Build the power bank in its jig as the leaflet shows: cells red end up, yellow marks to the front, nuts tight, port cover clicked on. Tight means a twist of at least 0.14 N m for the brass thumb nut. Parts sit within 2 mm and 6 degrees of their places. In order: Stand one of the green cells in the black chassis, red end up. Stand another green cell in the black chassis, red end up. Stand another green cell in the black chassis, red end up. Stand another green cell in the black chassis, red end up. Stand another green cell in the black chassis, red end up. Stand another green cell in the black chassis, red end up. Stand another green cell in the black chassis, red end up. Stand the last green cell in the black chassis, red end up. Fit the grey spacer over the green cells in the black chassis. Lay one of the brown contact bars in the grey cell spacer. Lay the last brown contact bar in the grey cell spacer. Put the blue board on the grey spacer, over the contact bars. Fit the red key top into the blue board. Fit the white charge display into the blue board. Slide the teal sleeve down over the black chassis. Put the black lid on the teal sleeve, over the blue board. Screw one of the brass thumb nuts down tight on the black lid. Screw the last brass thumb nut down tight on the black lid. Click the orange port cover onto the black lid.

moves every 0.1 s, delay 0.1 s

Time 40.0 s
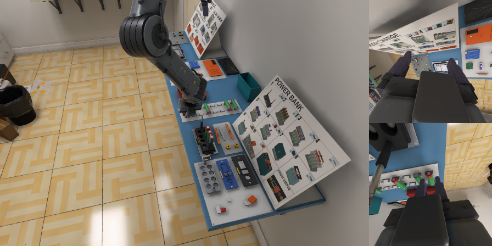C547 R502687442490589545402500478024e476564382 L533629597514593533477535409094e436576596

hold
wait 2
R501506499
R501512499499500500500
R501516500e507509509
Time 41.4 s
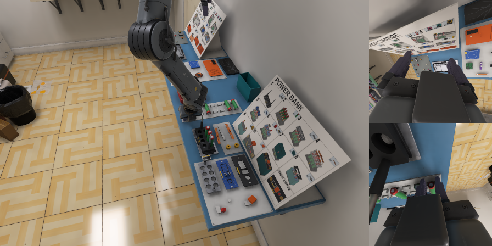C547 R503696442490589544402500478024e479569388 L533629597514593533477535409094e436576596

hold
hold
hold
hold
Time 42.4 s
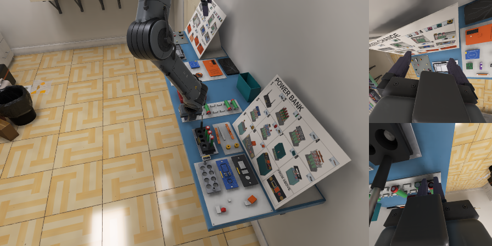C547 R503692442492590542403502477017e477566385 L533629597514593533477535409094e436576596

R494469501494494482500
R492464504493493474500
R494461504491493469500
R500459501489493468500e465475496
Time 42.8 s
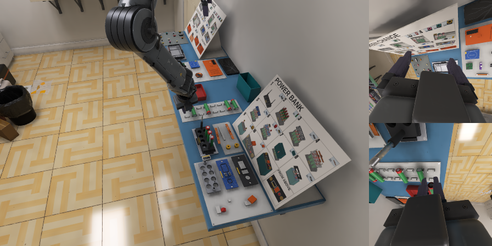C547 R501679443515593534410527467017e463553378 L533629597514593533477535409094e436576596

R511459495483492470500e471484503
R522459489477492474500
R528462483472493479500
R532466477468495482500
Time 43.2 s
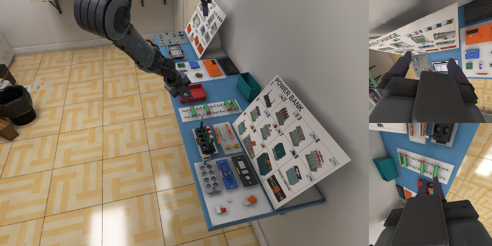C547 R507660440550586513431548445017e452549380 L533629597514593533477535409094e436576596

R531474471466498486500
R528482468465501488500
R522495466465504491500
R517506469467505493500
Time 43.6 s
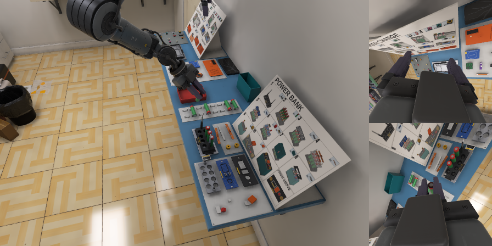C547 R521651425566568469440523423017e445559396 L533629597514593533477535409094e436576596

R511517477473504497500e497533554
R505525485480504500500e498527553
R501531493489503501500e503521543
R501534499496501500500e509517529
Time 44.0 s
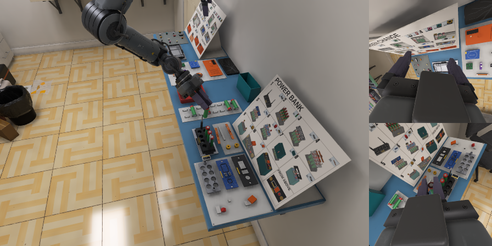C547 R524659417565554447436501423017e445571417 L533629597514593533477535409094e436576596

R500532500499500500500
R500528500
R500520500
R500513501
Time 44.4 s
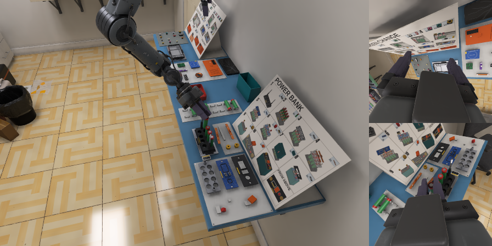C547 R524673417565553446436500423017e450576424 L533629597514593533477535409094e436576596

R500506500
R500502500
hold
hold
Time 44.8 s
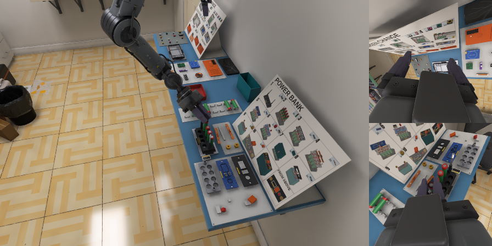C547 R524674417565553446436500423017e450577425 L533629597514593533477535409094e436576596

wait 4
R501501500
R502502499501500500500
R503503498
R502503498500500499500
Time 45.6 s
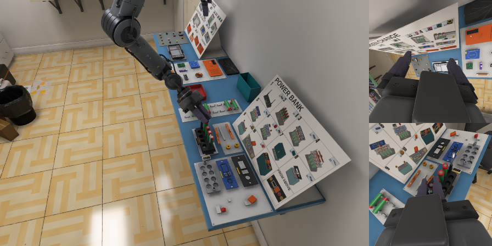C547 R525675417565553446436501423017e451577425 L533629597514593533477535409094e436576596

R500502500498500499500
R498502502498500498500
R498503502497500497500
R499504501497500497500
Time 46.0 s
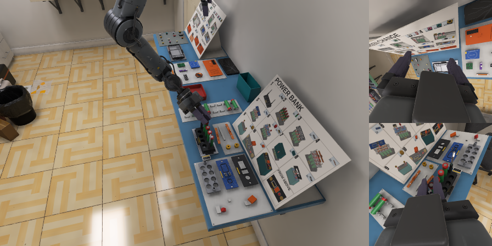C547 R524677417567549444436500423017e453579428 L533629597514593533477535409094e436576596

R499504502498500498500
R499502501498500499500
hold
hold
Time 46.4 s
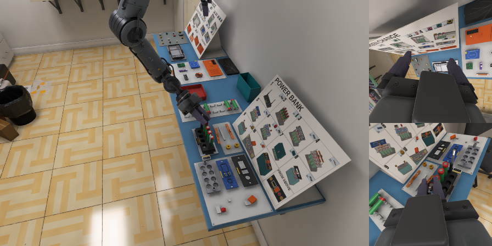C547 R524678418568547443436500423017e454580431 L533629597514593533477535409094e436576596

hold
R500500500500500500515
R500500500500500500506
hold
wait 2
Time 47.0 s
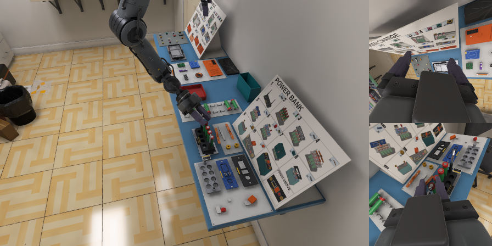C547 R524678418568547443436500423022e454580431 L533629597514593533477535409094e436576596

hold
R500498500
R500494500
R499488500
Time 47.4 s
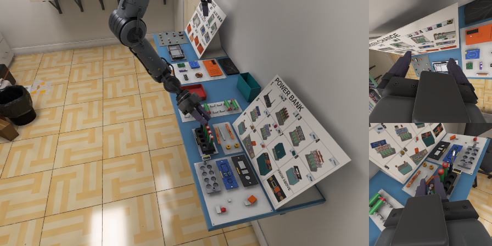C547 R524676418568547443436500423023e454580431 L533629597514593533477535409094e436576596

R499480500
R500476502500499501505
R500476505498496503500
R499480509495492507500
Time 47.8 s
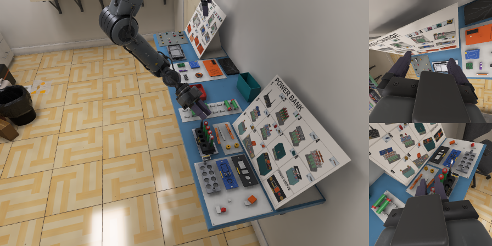C547 R524667419568548445438497421024e448575424 L533629597514593533477535409094e436576596

R497487516493487512500e495492481
R497494523491483515497e499495483
R497499528488480518500e501498489
R496502531488479520500e502499492
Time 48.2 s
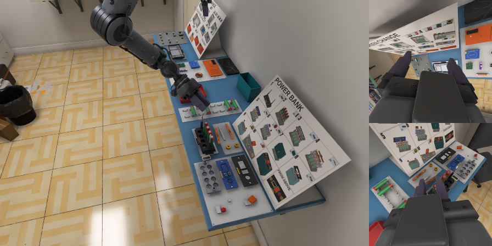C547 R522663430568558456467470410028e446572417 L533629597514593533477535409094e436577596

R495503530489478521507e503498491
R495503527490477522500e505497486
R495504524493476524500
R495504520496476525500
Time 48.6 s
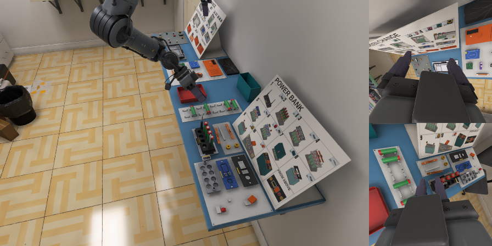C547 R519665442558576470513455412025e448571411 L533629597514593533477535409094e436576596

R494503516498474525500
R493503514499473524500
R493504513499472523500
R492506514497472521500
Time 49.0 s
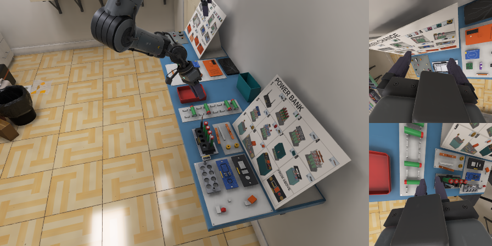C547 R516667448536592487562466429025e455568399 L533629597514593533477535409094e436576596

R491507514495472518500
R491509516492473515500
R491512516488474513500e528519510
R491515517485475511500
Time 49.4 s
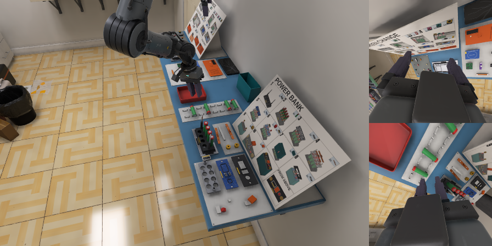C547 R512670454522597486588474461025e465573398 L533629597514593533477535409094e436576596

R492518515483476510500
R492520513481477510500
R493521510481479511500
R496521508483481511500
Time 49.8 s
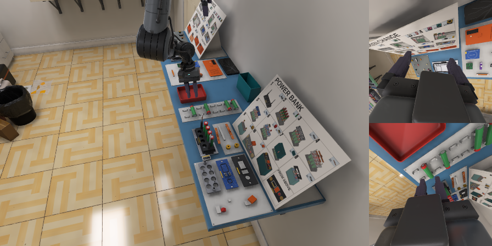C547 R509679460515593466599484501025e481584413 L533629597514593533477536409094e436576596

R497520505487484511500
R498517502492488510500
R498512501496493507500
R499508501498497503500
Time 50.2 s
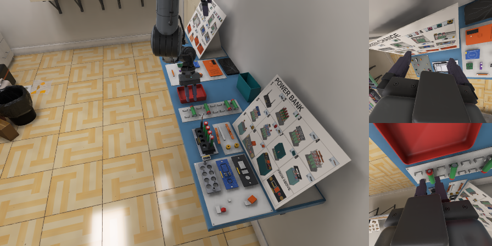C547 R508687461510589455598500521025e486587423 L533629597514593533477535409094e436576596

hold
hold
hold
hold
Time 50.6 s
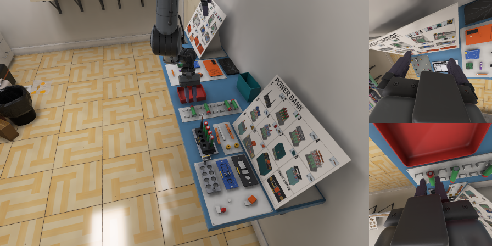C547 R508687461510589455598500522025e485588424 L533629597514593533477535409094e436576596

hold
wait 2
R500505500
R500511500
R500516501501499501500
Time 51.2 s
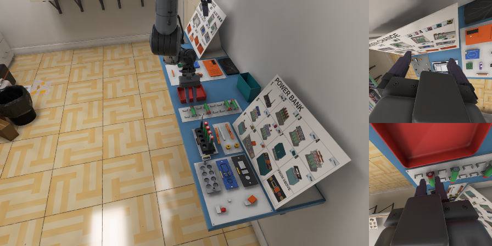C547 R508691461510589455598500522025e484588425 L533629597514593533477535409094e436576596

R501519501
R500514501
R499508501
hold
